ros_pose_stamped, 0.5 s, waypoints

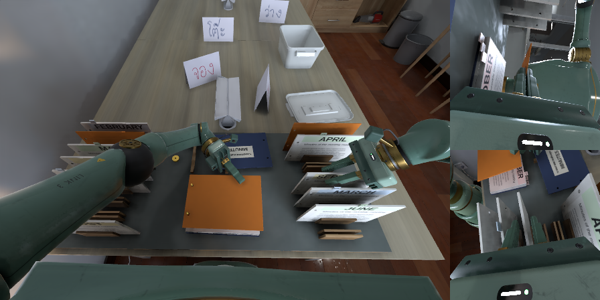R 371 -268 896, 0 64 -77, 100 1 1, 26. L 374 -34 848, -78 -63 -2, -8 8 99, 2. Base. Head 2 56. Camera 144 2 1342, 56 2 -83, 3 -100 0
right_pose: {position: {x: 0.3709, y: -0.2680, z: 0.8958}, orientation: {x: -0.661, y: -0.669, z: -0.242, w: 0.240}}
right_gripper: {position: 0.0256}
left_pose: {position: {x: 0.3739, y: -0.0335, z: 0.8477}, orientation: {x: 0.625, y: -0.343, z: -0.267, w: 0.648}}
left_gripper: {position: 0.0017}
base: {forward: 0.0000, left: 0.0000, turn_left: 0.000}
head: {pan: 0.032, tilt: 0.980}

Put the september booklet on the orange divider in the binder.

right_pose: {position: {x: 0.3705, y: -0.2683, z: 0.8977}, orientation: {x: -0.661, y: -0.669, z: -0.242, w: 0.240}}
right_gripper: {position: 0.0000}
left_pose: {position: {x: 0.3740, y: -0.0338, z: 0.8465}, orientation: {x: 0.627, y: -0.345, z: -0.265, w: 0.647}}
left_gripper: {position: 0.0257}
base: {forward: 0.0000, left: 0.0001, turn_left: 0.000}
